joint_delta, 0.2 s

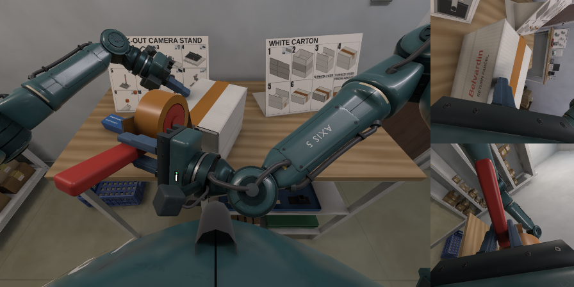R joints 100 15 -115 137 -25 -57 48, 300 144 1134, 38 92 0, 34 -14 93, 22. L joints 75 32 -65 66 113 -72 11, 594 93 1054, 6 -76 -64, -28 -63 72, 0. Torso joints 431. Base. Head 0 48. Camera 107 0 1358, 67 0 -74, 0 -100 0

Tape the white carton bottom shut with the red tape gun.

R486492468486458492477478 L498498497498496500499500
